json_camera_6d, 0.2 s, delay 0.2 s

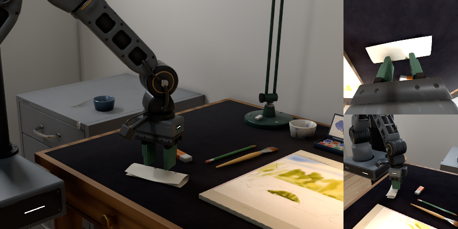R -27 102 1193, 1 95 31, -87 -15 47, 40. Camera 500, 0 -95 -31
{"arm": {"position": [-0.027, 0.102, 1.193], "rotation": [-0.495, 0.273, -0.825, -0.869, -0.146, 0.473], "gripper": 0.040}}

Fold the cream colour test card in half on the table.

{"arm": {"position": [-0.026, 0.124, 1.201], "rotation": [-0.493, 0.274, -0.826, -0.870, -0.146, 0.471], "gripper": 0.040}}
